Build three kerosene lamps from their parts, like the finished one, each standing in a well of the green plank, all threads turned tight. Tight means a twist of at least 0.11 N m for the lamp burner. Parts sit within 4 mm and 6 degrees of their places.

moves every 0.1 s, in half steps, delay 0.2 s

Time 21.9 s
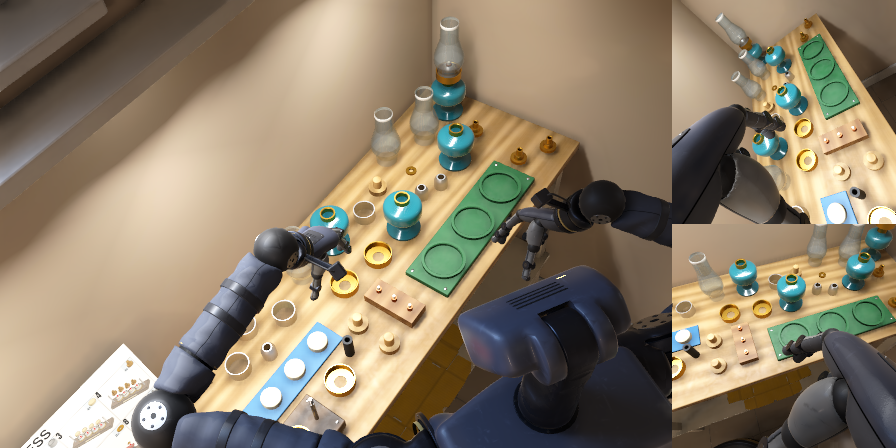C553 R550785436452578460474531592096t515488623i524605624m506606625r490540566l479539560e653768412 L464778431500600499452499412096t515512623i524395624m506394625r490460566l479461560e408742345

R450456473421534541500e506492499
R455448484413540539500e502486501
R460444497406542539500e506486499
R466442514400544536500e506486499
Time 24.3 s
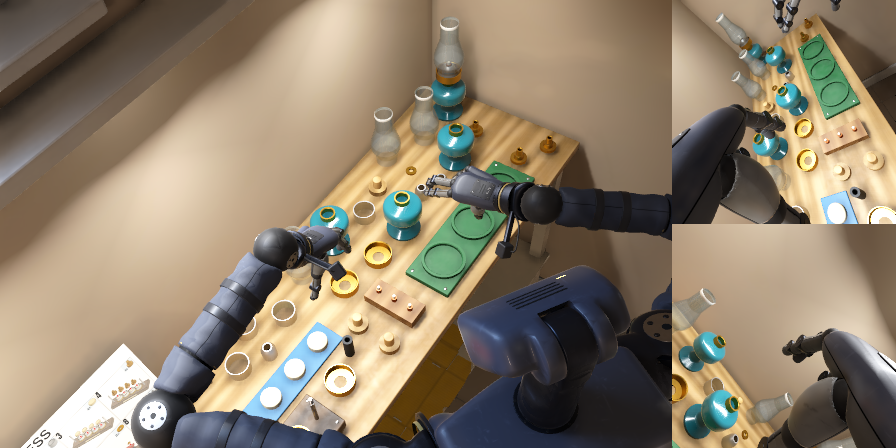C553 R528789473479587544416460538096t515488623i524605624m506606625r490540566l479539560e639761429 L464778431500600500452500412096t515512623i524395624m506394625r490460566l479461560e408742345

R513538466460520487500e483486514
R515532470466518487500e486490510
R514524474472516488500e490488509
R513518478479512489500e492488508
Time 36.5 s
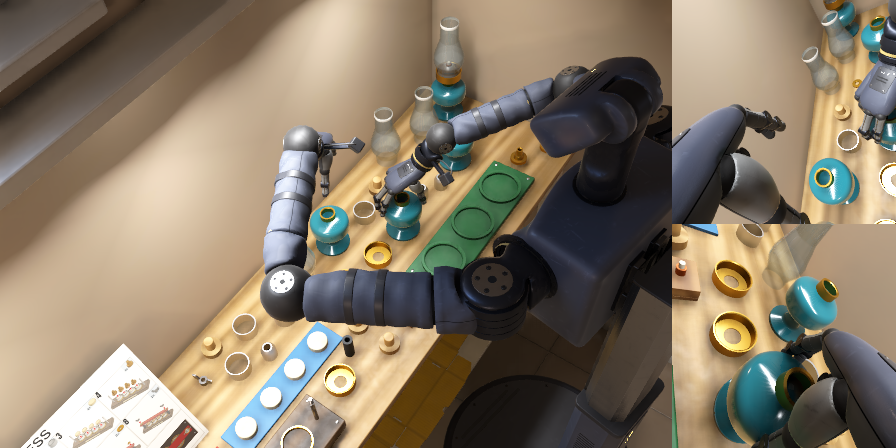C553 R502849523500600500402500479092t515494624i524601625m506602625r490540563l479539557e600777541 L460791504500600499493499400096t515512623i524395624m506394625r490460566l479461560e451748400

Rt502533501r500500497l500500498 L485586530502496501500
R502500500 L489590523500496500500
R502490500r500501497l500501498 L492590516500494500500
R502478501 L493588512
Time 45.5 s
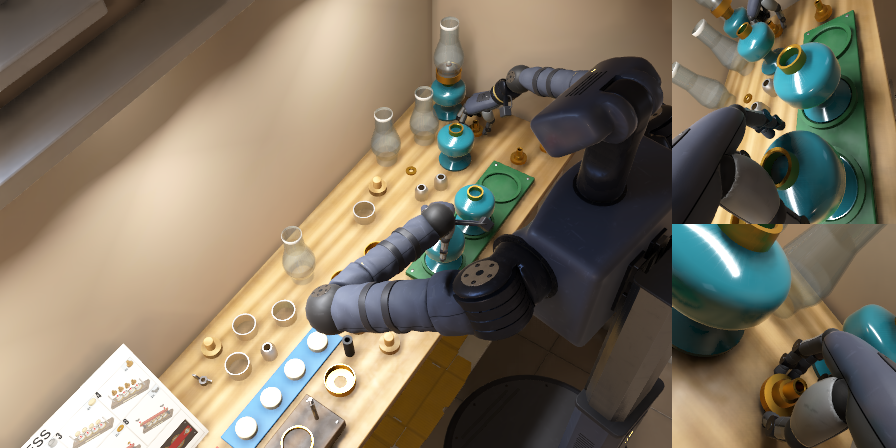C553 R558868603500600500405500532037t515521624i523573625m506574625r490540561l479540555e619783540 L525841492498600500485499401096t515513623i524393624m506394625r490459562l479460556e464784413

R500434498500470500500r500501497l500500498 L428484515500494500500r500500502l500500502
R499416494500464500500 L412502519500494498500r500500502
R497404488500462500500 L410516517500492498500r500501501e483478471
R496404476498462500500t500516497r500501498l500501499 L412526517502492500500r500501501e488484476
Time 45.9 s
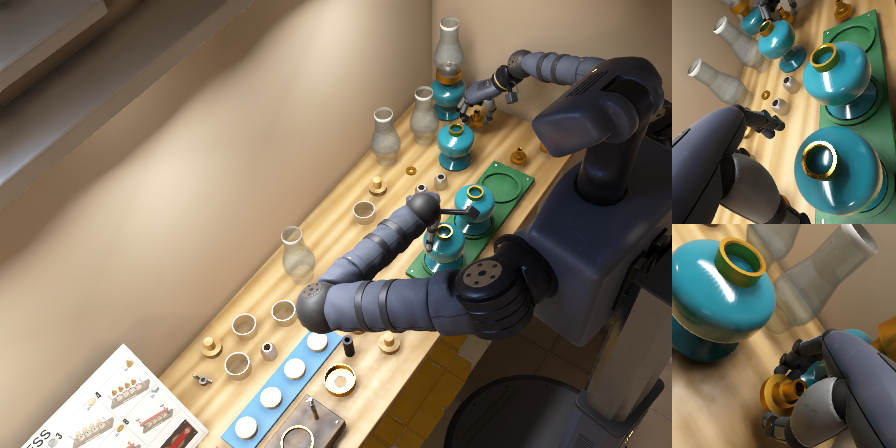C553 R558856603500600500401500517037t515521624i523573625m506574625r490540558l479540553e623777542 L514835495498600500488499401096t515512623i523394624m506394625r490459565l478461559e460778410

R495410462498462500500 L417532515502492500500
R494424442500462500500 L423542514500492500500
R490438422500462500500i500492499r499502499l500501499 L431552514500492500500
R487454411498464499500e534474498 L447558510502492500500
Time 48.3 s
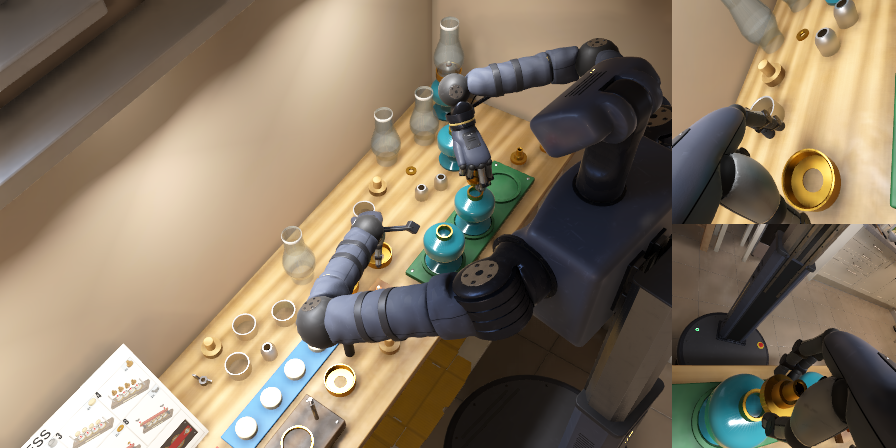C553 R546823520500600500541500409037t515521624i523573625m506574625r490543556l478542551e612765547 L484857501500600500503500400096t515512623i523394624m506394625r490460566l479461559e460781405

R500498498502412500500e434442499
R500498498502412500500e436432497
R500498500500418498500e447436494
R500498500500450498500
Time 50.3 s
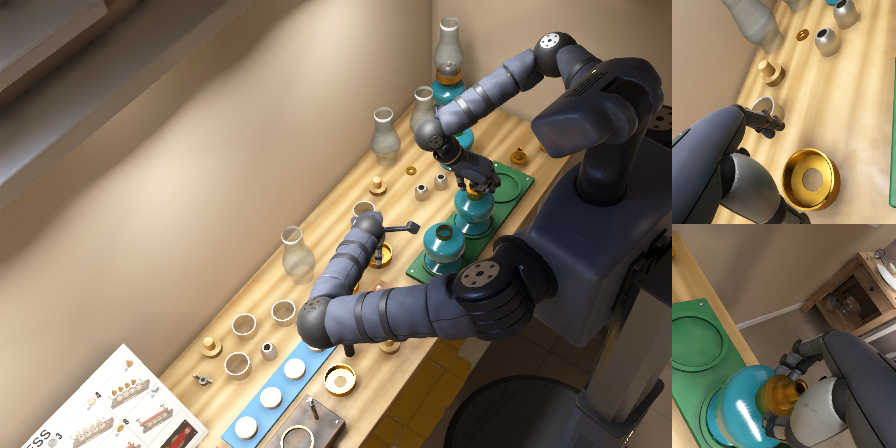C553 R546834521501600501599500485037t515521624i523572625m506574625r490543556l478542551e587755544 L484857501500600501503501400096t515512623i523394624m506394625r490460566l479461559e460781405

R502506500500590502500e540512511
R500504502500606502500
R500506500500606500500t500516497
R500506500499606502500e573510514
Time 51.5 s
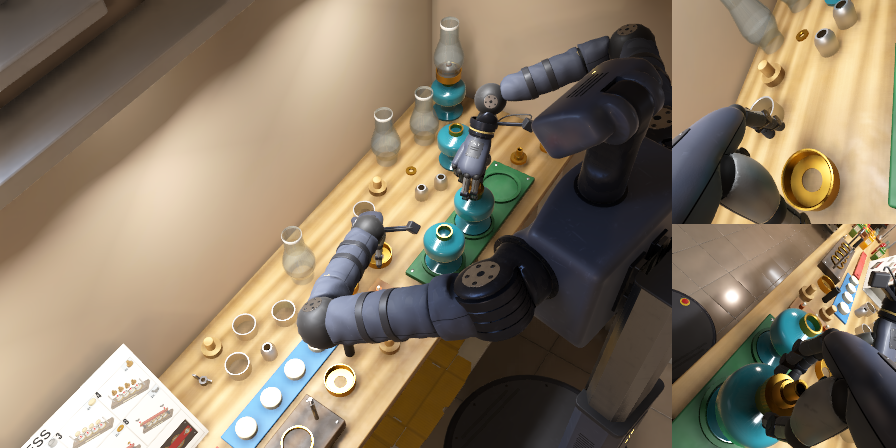C553 R546834521501600501444502417037t515521624i523573625m506574625r490543556l478542551e628757547 L484857501500600501503501400096t515512623i523394624m506394625r490460566l479461559e460781405

R499506504500568502500
R501506504500558502500e518488496
R501506504500556500500
R500506502500558500500
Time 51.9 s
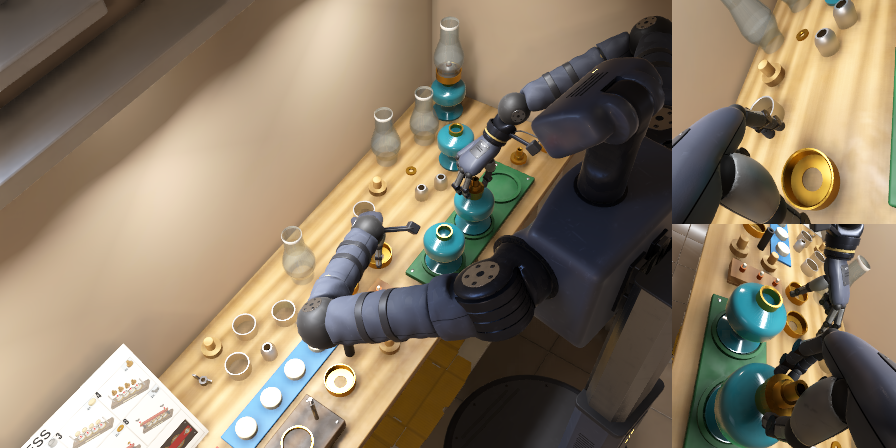C553 R546834521501600501409501458037t515521624i523573625m506574625r490543556l478542551e637753546 L484857501500600501503501400096t515512623i523394624m506394625r490460566l479461559e460781405

R499506502500562502500
R499504504500564502500
R499504506502570500500
R499506506502584500500e483546498
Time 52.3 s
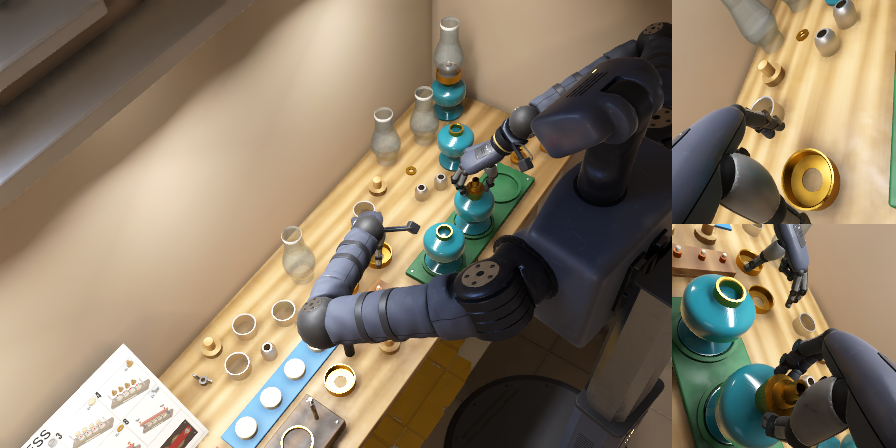C553 R546834521500600501400500501037t515521624i523573625m506574625r490543556l478542551e641756544 L484857501500600501503501400096t515512623i523394624m506394625r490460566l479461559e460781405

R501504506500596502500
R501504506500604502500
R501506504502608501500e413568496
R501504504502608500500
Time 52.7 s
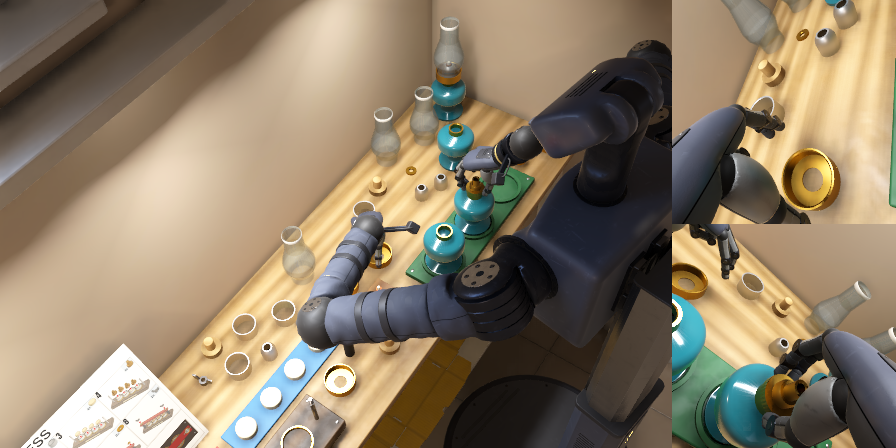C553 R546834521500600500421500562037t515521624i523573625m506574625r490543556l478542551e637766543 L484857501500600501503501400096t515512623i523394624m506394625r490460566l479461559e460781405

R501504504502596500500
R502504501502558500500
hold
hold
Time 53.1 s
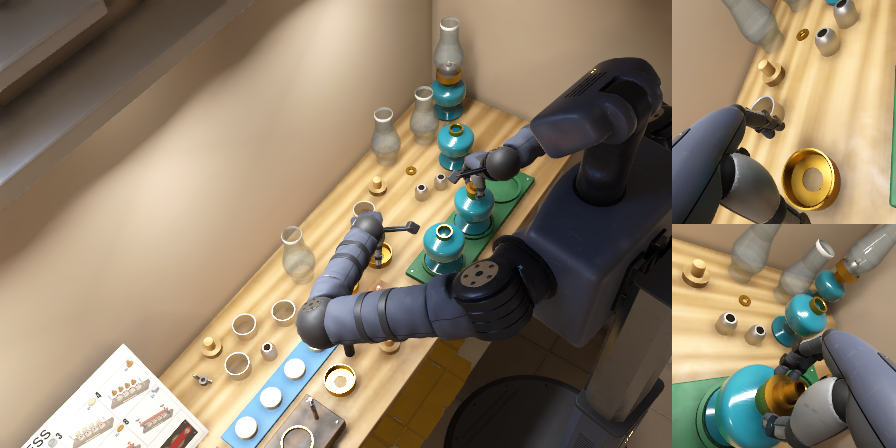C553 R546834521500600501482499598037t515521624i523572625m506573625r490543556l478542551e619780541 L484857501500600500503500400096t515512623i523394624m506394625r490460566l479461559e460781405

hold
hold
R501502504t500512497i500495499m500495499
R501500504t500503500i500498500m500499500
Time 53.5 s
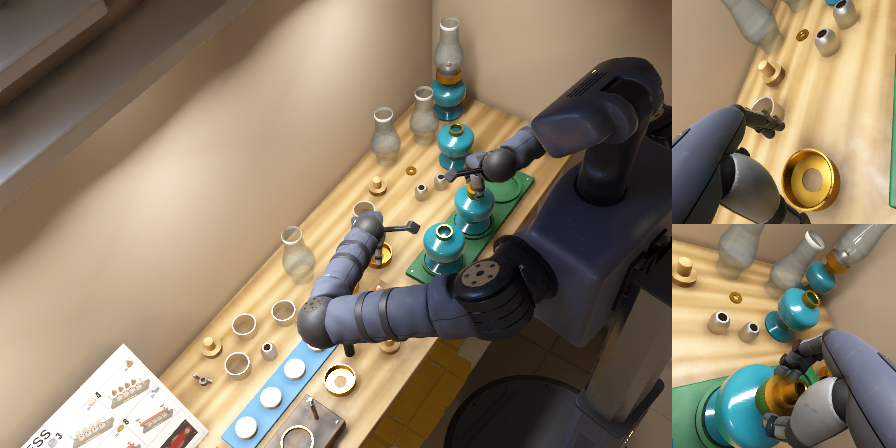C553 R546834521500600501485499599037t515521624i523572625m506573625r490543556l478542551e617782540 L484857501500600500503500400096t515512623i523394624m506394625r490460566l479461559e460781405

R503498503500502500500t500499500i500501500m500501500
R504498501498494500500t500498500i499503500m500502500
R502500500498456500500t500498500i500504500m500504500e539466516
R500500500500416500500t500496500i500505500m500505500
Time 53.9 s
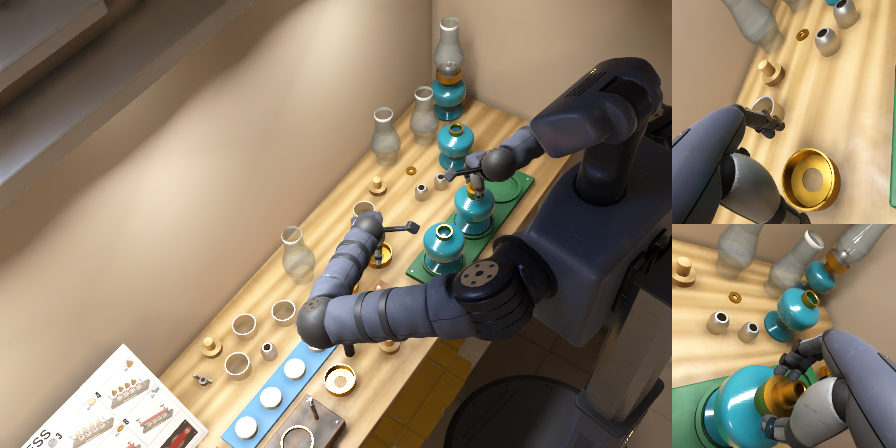C553 R546834521500600500485500599040t515519625i524573625m506574625r490543556l478542551e617782540 L484857501500600500503500400096t515512623i523394624m506394625r490460566l479461559e460781405

R502498500500398500500t500495500r500499502l500499501
R502498500500394500500i500503500r500498506l501498505e590430507
R502498500499396502500t500498500r500499504l500499504
R500498498499400502500r500499506l501499506
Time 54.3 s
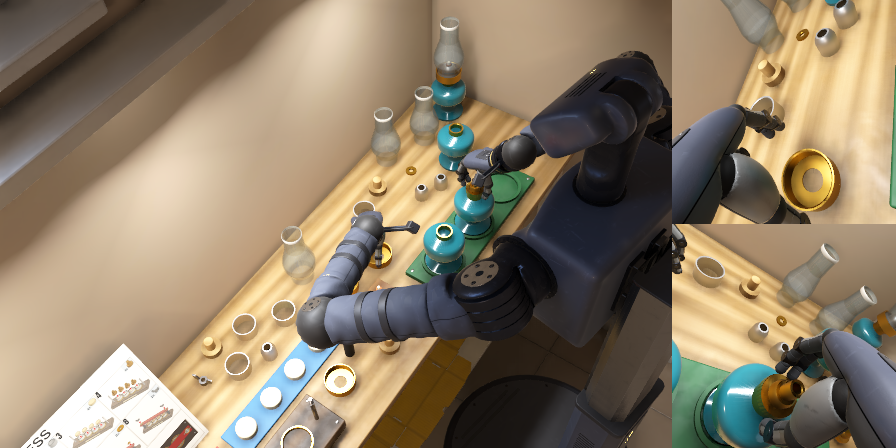C553 R546834521501600500430501572050t515514625i523578625m506579625r490542557l478541551e630772543 L484857501500600500503500400096t515512623i523394624m506394625r490460566l479461559e460781405

R500498498499412502500t500501500r500499505
R498498500499426502500l501499504e502450508
R498498500498434500500
R498498500500440500500r500500501
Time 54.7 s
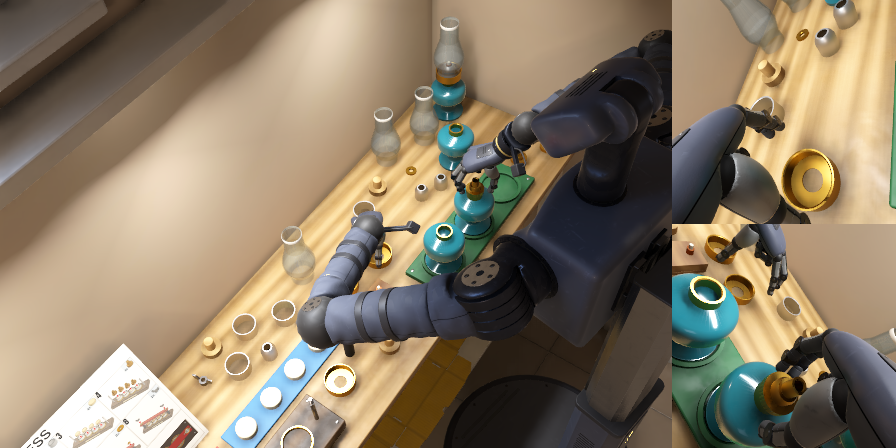C553 R547834521501600500400501509051t515513625i523579625m506580625r490541564l479539558e642760543 L484857501500600500503500400096t515512623i523394624m506394625r490460566l479461559e460781405

R500498500500446502500
R500498502500448500500
R500500502500448500500
R500500500500440500500e476518504
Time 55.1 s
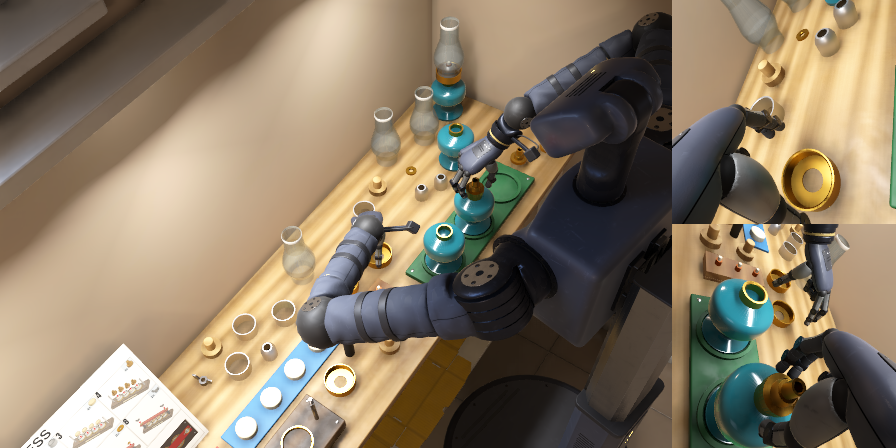C553 R546834521500600500406500466051t515514625i523579625m506580625r490540566l479539559e638750546 L484857501500600500503500400096t515512623i523394624m506394625r490460566l479461559e460781405

R500500498498430500500
R499500496498422500500
R500500498500410500500
R500500498500400500500e422510508
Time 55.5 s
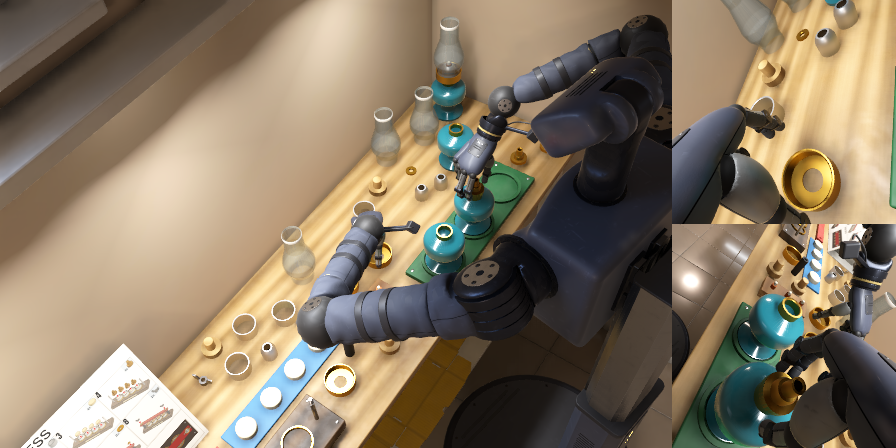C553 R546834521500600500433500426051t515514625i523579625m506580625r490540566l479539559e633752547 L484857501500600500503500400096t515512623i523394624m506394625r490460566l479461559e460781405

R498498499500396500500
R498498500500396500500
R500500500500396500500e408498495
R502502500502394500500
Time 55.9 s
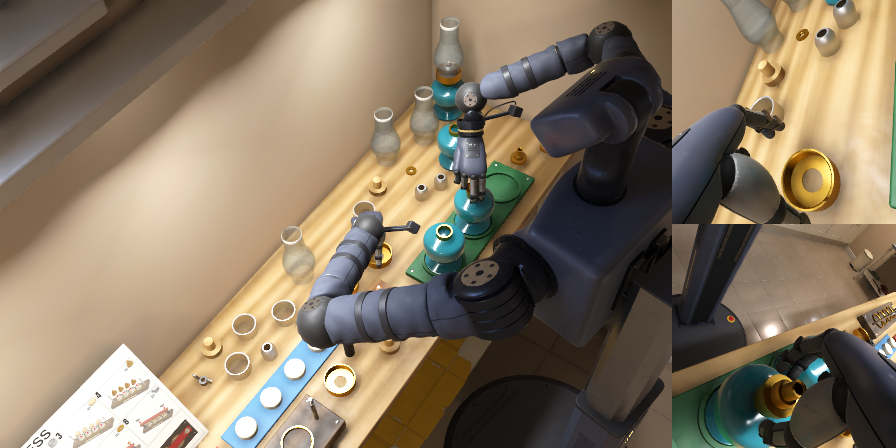C553 R546834521500600500503500400051t515514625i523579625m506580625r490540566l479539559e616756549 L484857501500600500503500400096t515512623i523394624m506394625r490460566l479461559e460781405

R500500502502394500500
R500500502502396500500e426490485
R500500502502396500500
R500500500502400500500e447482486
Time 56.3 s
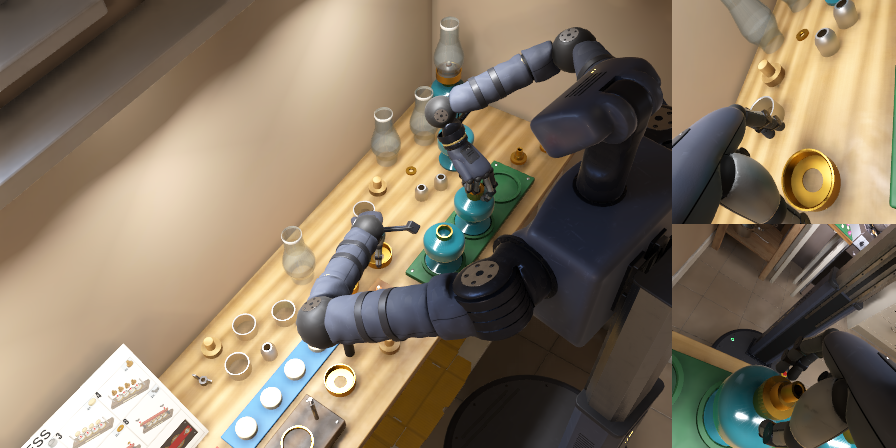C553 R546834521500600499574499433051t515514625i523579625m506580625r490540566l479539559e598756547 L484857501500600500503500400096t515512623i523394624m506394625r490460566l479461559e460781405

R500502500502436500500
R500500500502476500500
hold
R500500502
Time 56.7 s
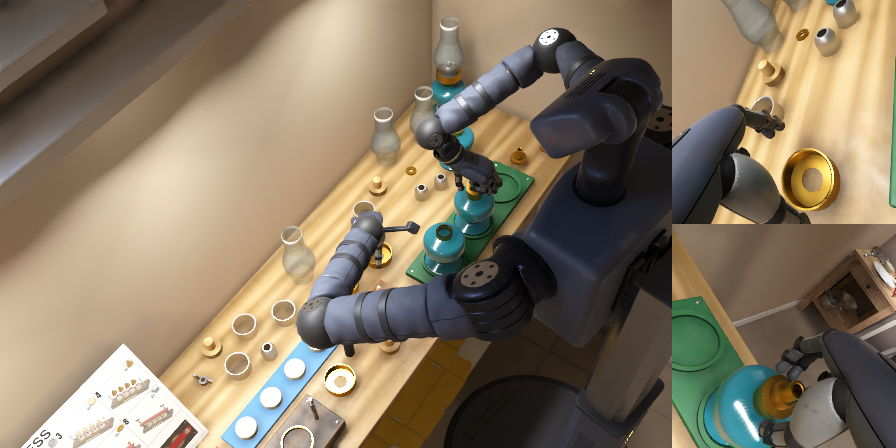C553 R546834521500600500599500485051t515514625i523579625m506580625r490540566l479539559e587753544 L484857501500600500503500400096t515512623i523394624m506394625r490460566l479461559e460782405

Rt500504500i500497500m500497500
R500500500500502502500t500512500i500489500m500489500
R498500499t500512500i500488500m500489500
Rt500501499i500501500m500501500
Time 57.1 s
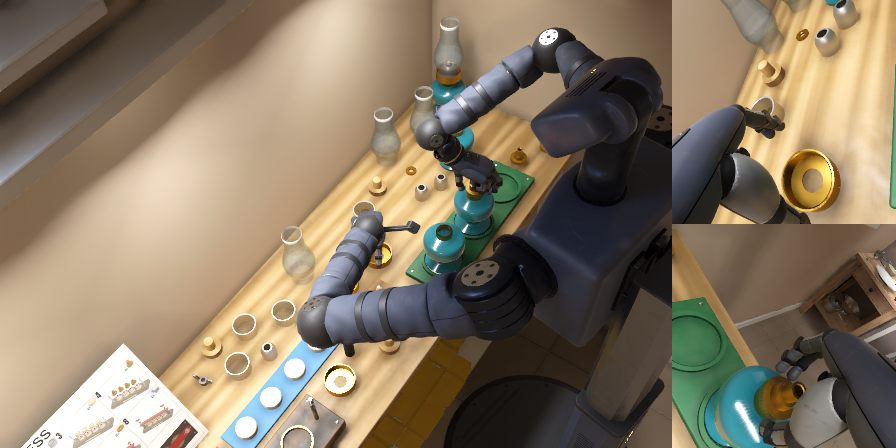C553 R546834521500600500599500485047t515516625i523578625m506578625r490540566l479539559e587753544 L484857501500600500503500400096t515512623i523394624m506394625r490460566l479461559e460781405

Rt500506499i500501500m500500499r500500499l500500499
Rt501513497i499497499m500497498r500500497l500500497
Rt501516497i499494499m500494498l501500497
R502504500r500500497
R502506500500504500500t501517496i499491498m500491498r500500497l501501497
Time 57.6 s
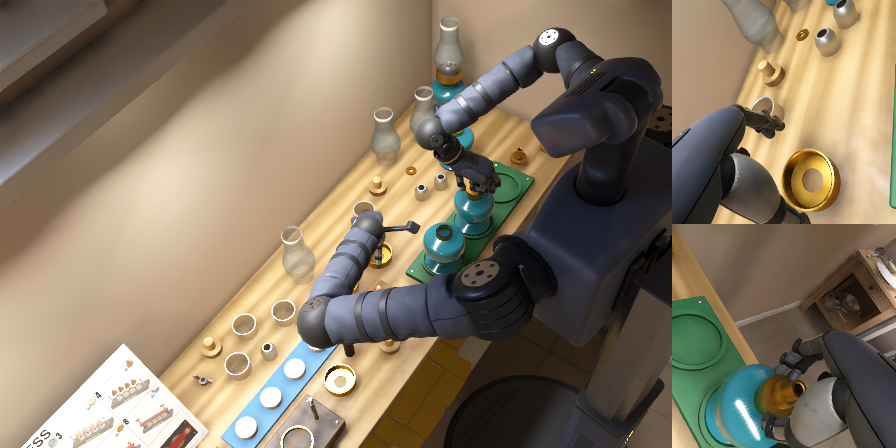C553 R546834521500600500599500485039t515521624i524574625m506575625r490540564l479539558e587753544 L484857501500600500503500400096t515512623i523394624m506394625r490460566l479461559e460781405

R502506500500540500500
R502506500500582500500r500500497e535514510
R502506500500600500500r500501497l500500498
R502506500498606500500
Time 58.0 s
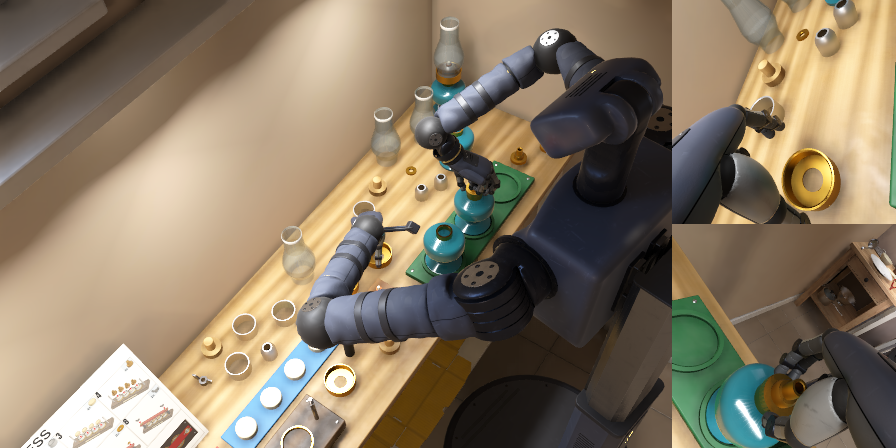C553 R546834521500600500596500473037t515521624i523573625m506574625r490540561l479540555e588754544 L484857501500600501503501400096t515512623i523394624m506394625r490460566l479461559e460781405

R502504500498606500500e575510515
R502504500500606500500r500501498l500501499
R500506500500606500500e593500509
R500504500498606500500
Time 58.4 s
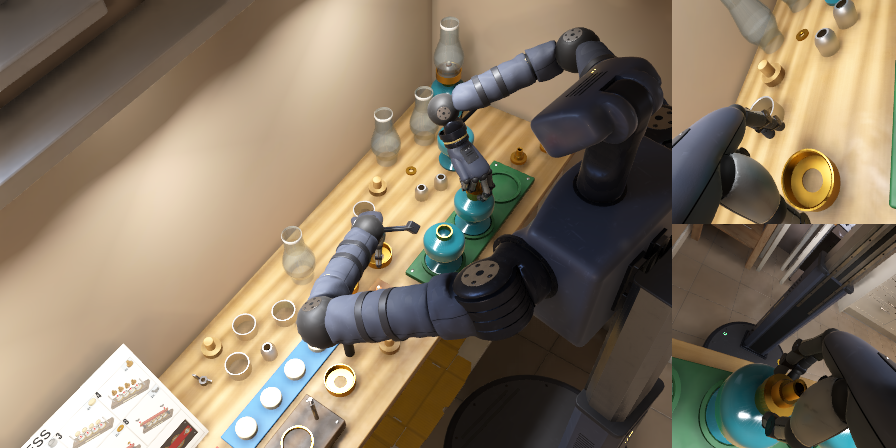C553 R546834521500600500549500413037t515521624i523573625m506573625r490541558l479540553e602756547 L484857501500600500503500400096t515512623i523394624m506394625r490460566l479461559e460781405

R500504500500606500500r500501499l500501499e592496499
R500504500500606502500
R500504500500596502500e576484492
R499504502500586500500e550474494
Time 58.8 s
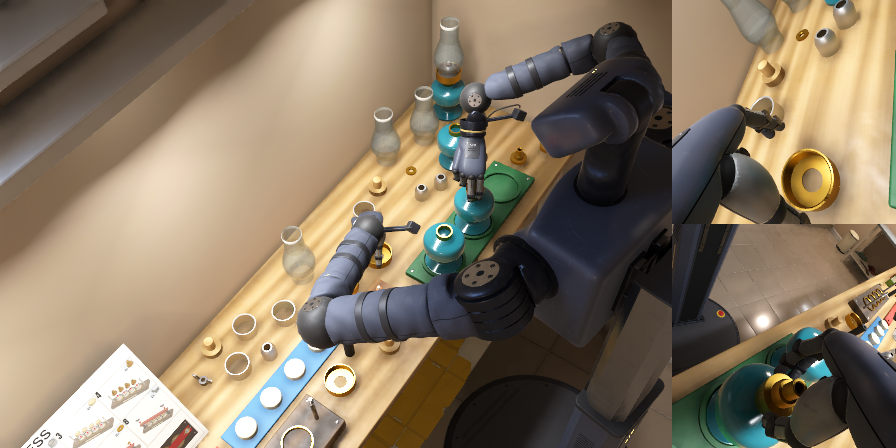C553 R546834521501600500472501404037t515521624i523573625m506574625r490542557l478541552e621756548 L484857501500600500503500400096t515512623i523394624m506394625r490460566l479461559e460781405

R499504502500578500500e536470496
R499504502500566502500
R500504502499558502500e525494494
R500504502498556500500e527516492
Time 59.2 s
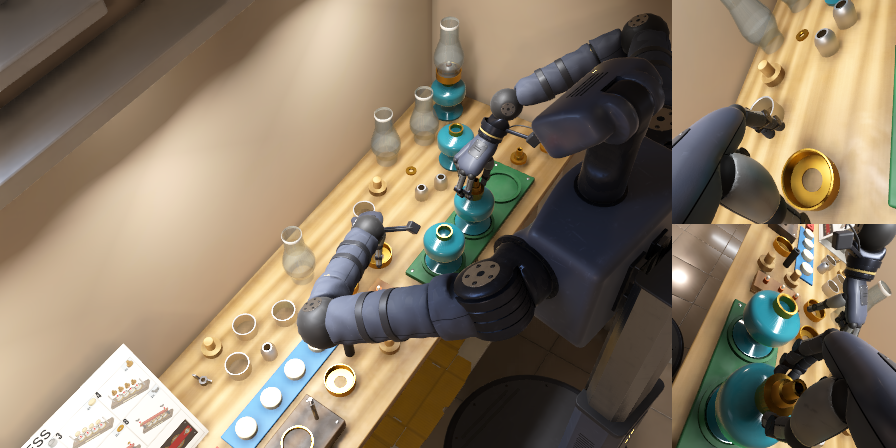C553 R546834521501600501418501442037t516521624i523573625m506573625r490543556l478542551e634751547 L484857501500600500503500400096t515512623i523394624m506394625r490460566l479461559e460781405

R500504502500556500500
R500504502500560500500
R500504502500564500500
R500504502502566500500
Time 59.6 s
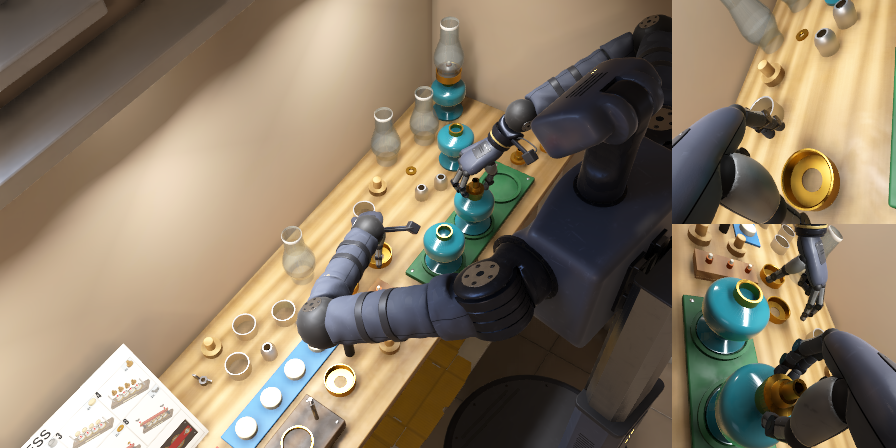C553 R546835521500600500402500482037t516521624i523573625m506573625r490543556l478542551e639753545 L484857501500600500503500400096t515512623i523394624m506394625r490460566l479461559e460782405

R500504502502580500500
R499504504500596500500
R499504504500604500500e438560500
R501504504502606500500
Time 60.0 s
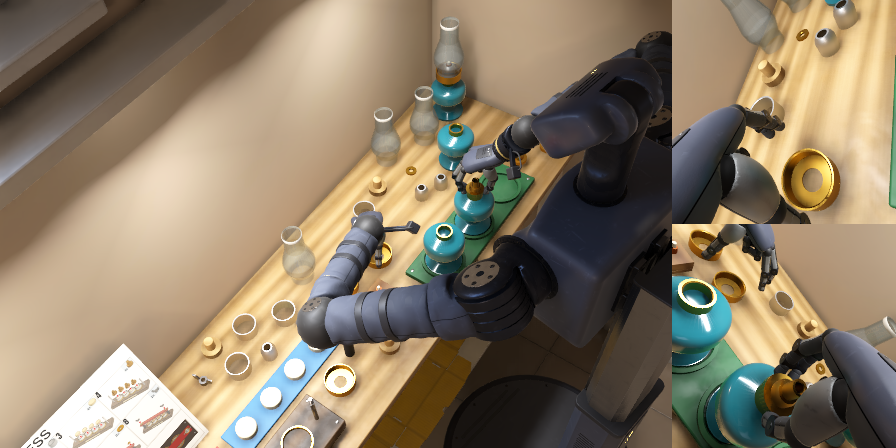C553 R546835521501600500406501533037t516521624i523573625m506574625r490543556l478542551e640762543 L484857501500600500503500400096t515512623i523394624m506394625r490460566l479461559e460781405

R500504502502606500500e407566491
R500504502502602500500
R500504502502566500500
R502502501500524498500
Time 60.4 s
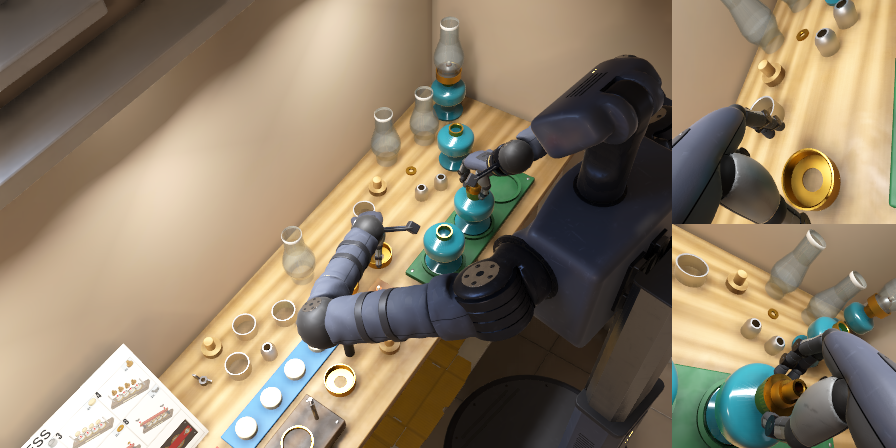C553 R546835521500600499457500590037t516521624i523573625m506573625r490543556l478542551e624776542 L484857501500600500503500400096t515512623i523394624m506394625r490460566l479461559e460781405

R503502503500506498500
hold
Rt500514497i500494499m500494498
Rt500505500i500498500m500498500
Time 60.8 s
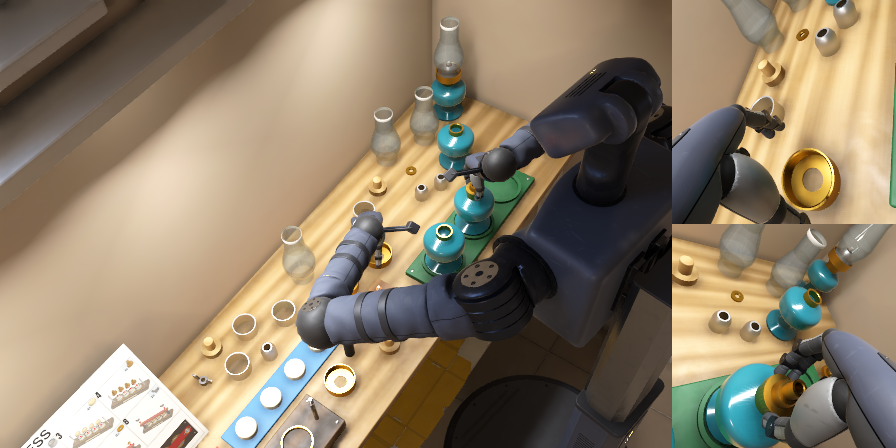C553 R546835521500600500486500599037t515521624i523573625m506573625r490543556l478542551e617782540 L484857501500600500503500400096t515512623i523394624m506394625r490460566l479461559e460781405

R502500501t500499500i500501500m500501500
R502498501t500498500i499502500m500502500
R502498501500494500500t500498500i499503500m500503500
R500498502500460500500t500497500i500504500m500504500e534470513
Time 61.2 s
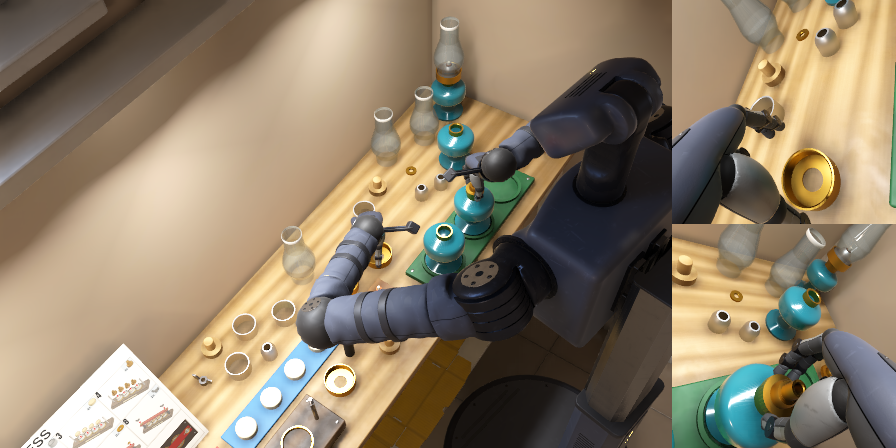C553 R546834521500600500486500599039t516519624i524573625m506574625r490543556l478542551e617782540 L484857501500600500503500400096t515512623i523394624m506394625r490460566l479461559e460781405

R500498500500420502500t499496500i500504500m500504500r500498503l500500502
R502498500500398502500t499496500r500498506l500499503
R502498500500394500500i500502500m500502500r500498506l501497504e591430509
R502498500500396500500t500499500r500500503l501498505
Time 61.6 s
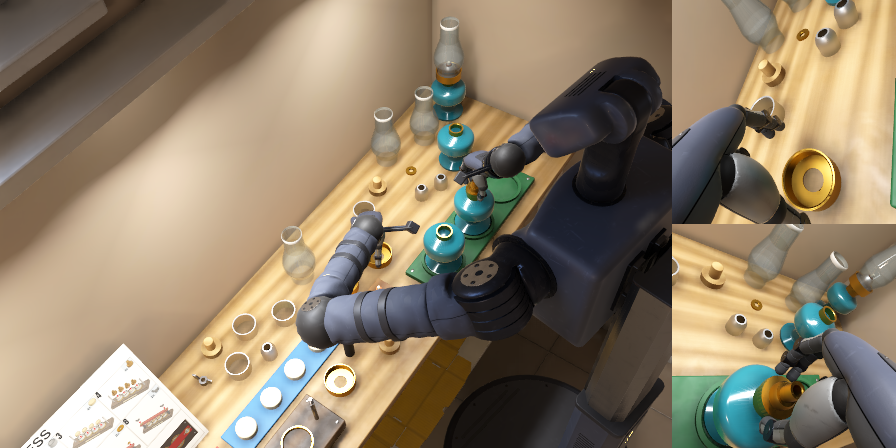C553 R546834521500600500457500590047t516516624i523578625m506578625r490542557l478542551e625776542 L484857501500600500503500400096t515512623i523394624m506394625r490460566l479461559e460781405

R500500498498398500500r500500502l500500503
R498500499499412502500r500500502l500500503
R498496500499426502500e508448508
R500498500499434502500r500500502
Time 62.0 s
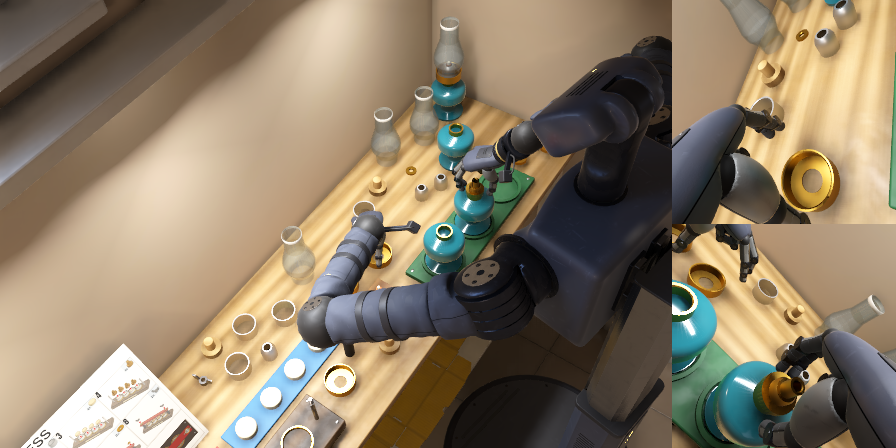C553 R547835521502600500405502532051t515513624i523579625m506580625r490540562l479539557e640762543 L484857501500600500503500400096t515512623i523394624m506394625r490460566l479461559e460781405

R499498502499440502500r500500502l500500501e477448514
R498498500500444500500
R499498502500446500500
R500500500500448500500e482502504
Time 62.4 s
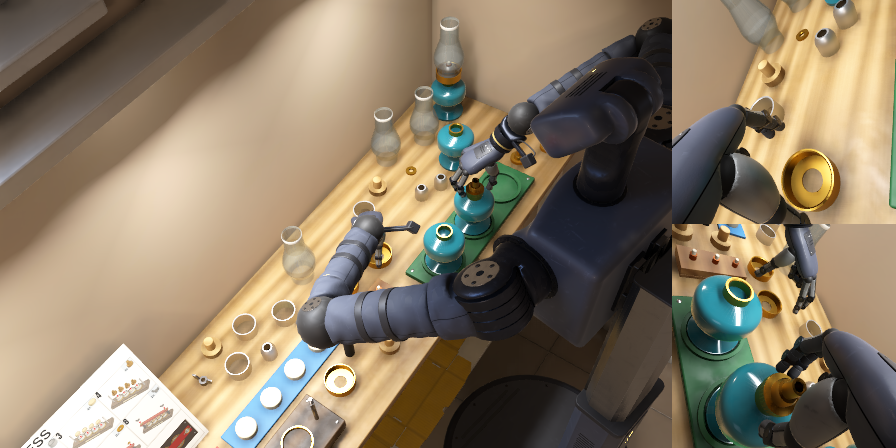C553 R546834521500600500402500481051t515513624i523579625m506580625r490540565l478539559e639752546 L484857501500600500503500400096t515512623i523394624m506394625r490460566l479461559e460781405

R500500500500442500500e492534500
R501500498500428500500e484548500
R501500498498420500500
R500500498498410500500
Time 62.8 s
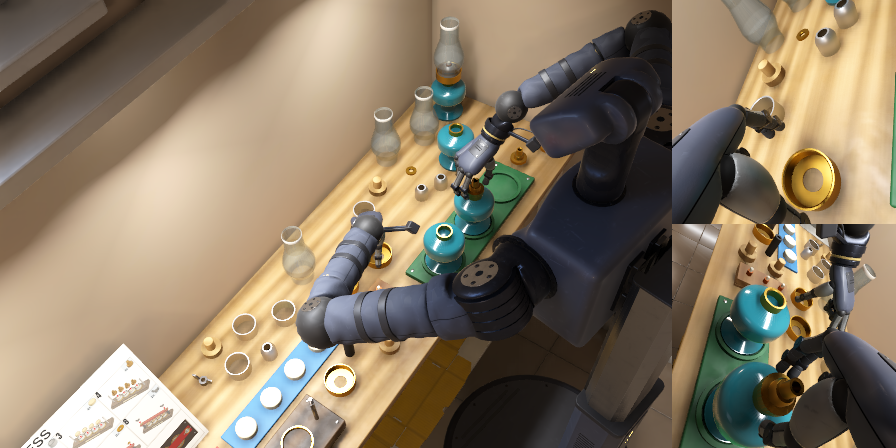C553 R546834521500600501418501443051t515513624i523579625m506580625r490540566l478539559e634751547 L484857501500600500503500400096t515512623i523394624m506394625r490460566l479461559e460781405

R498500499500400500500
R498500499500396500500e409508505
R498500500502394500500
R500500500502394500500
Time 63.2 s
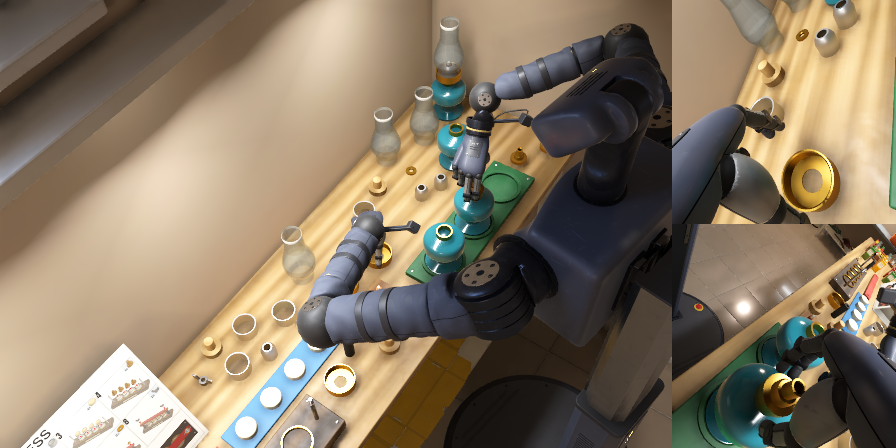C553 R546834521500600500473500404051t515513624i523579625m506580625r490540566l478539559e622758548 L484857501500600500503500400096t515512623i523394624m506394625r490460566l479461559e460781405

R502500500502396500500e409496491
R500500502502396500500e417482489
R500500502502394500500e421476486
R500500500502394500500
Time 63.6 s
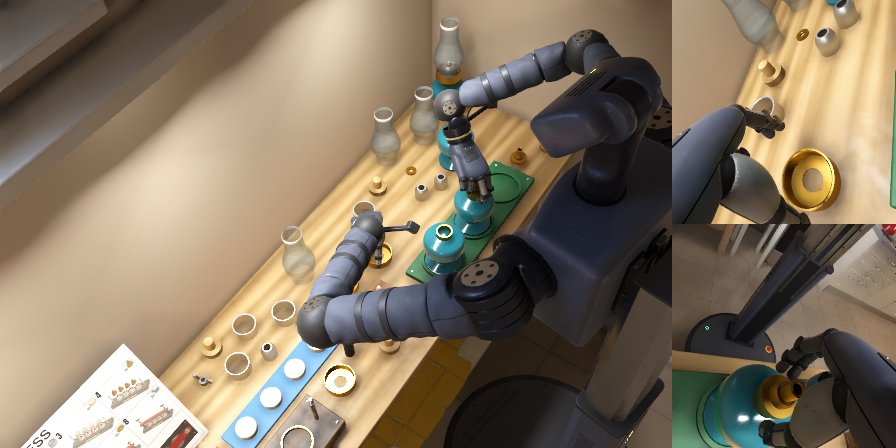C553 R546834521499600499550500414051t515513624i523579625m506580625r490540566l478539559e603758547 L484857501500600500503500400096t515512623i523394624m506394625r490460566l479461559e460781405

R500500500502400500500e447482486
R500500502502436500500
R500500502502478500500
hold
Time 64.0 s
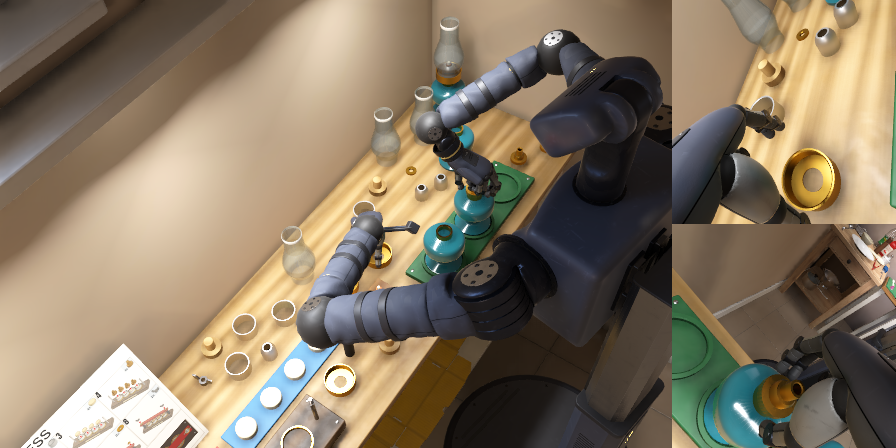C553 R546834521500600499597500475051t515513624i523579625m506580625r490540566l478539559e588754544 L484857501500600500503500400096t515512623i523394624m506394625r490460566l479461559e460781405

hold
Rt500504500i500497500m500497500 L500520500t500497501i500506501m500504500
R500500500t500512500i500489500m500489500 L500540500t500490501i500510501m500506500
Rt500512500i500489500m500489500 L502546500t500492501i500509501
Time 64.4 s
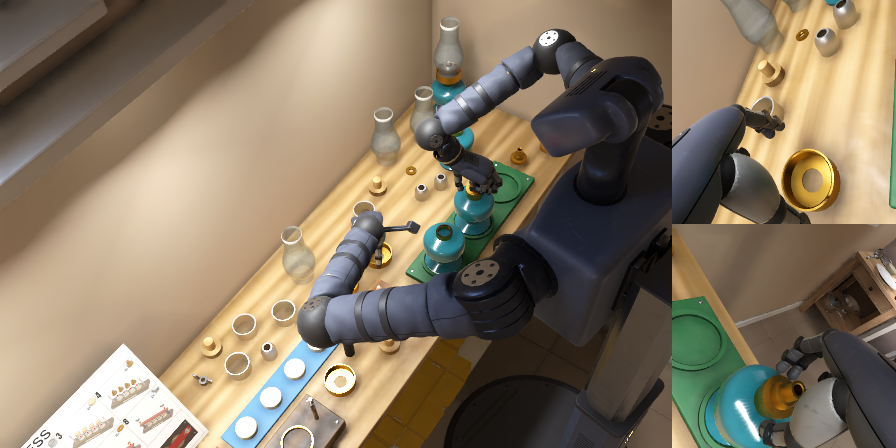C553 R546834521500600500599500485051t515513624i523579625m506580625r490540566l478539559e587753544 L484857501500600500503500400096t515512623i523394624m506394625r490460566l479461559e460781405

Rt500502500i500499500m500499500 L502540500t500495500m500506500
Rt501513497i499497499m500497498r500500498l501500499 L500530500t500499500m500502500
Rt502526493i499491498m500491497r500500497l501500497 L500518502t500494501i500503501m500504501r500500499l500500499
Rt503531490i499486497m499487496 L500508500t500499500i501500500m500502500r500500501l501500500
